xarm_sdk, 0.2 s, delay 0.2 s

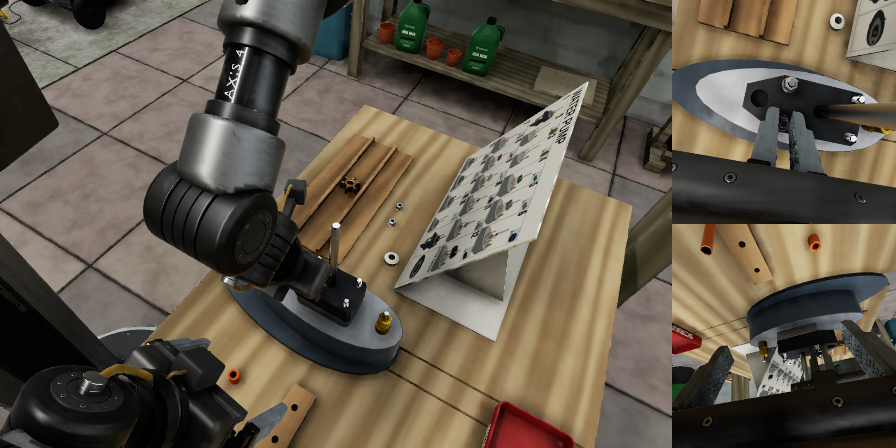R 466 -7 992, 17 56 -81, -96 29 0, 110. L 473 173 944, 8 43 -90, 98 -17 1, 12. Base. Camera 602 -128 1468, -18 61 -77, 94 34 5
right.set_servo_cartesian([465.9, -7.4, 991.7, -179.9, 36.1, -107.0])
right.set_gripper_position(847)
left.set_servo_cartesian([472.8, 173.2, 944.1, 179.7, -25.9, 80.1])
left.set_gripper_position(94)
base.move(0.0, 0.0, 0.0)

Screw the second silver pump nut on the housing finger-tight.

right.set_servo_cartesian([465.8, -7.1, 991.8, -179.9, 36.1, -106.9])
left.set_servo_cartesian([472.2, 173.4, 944.0, 179.9, -26.1, 67.2])
left.set_gripper_position(1)
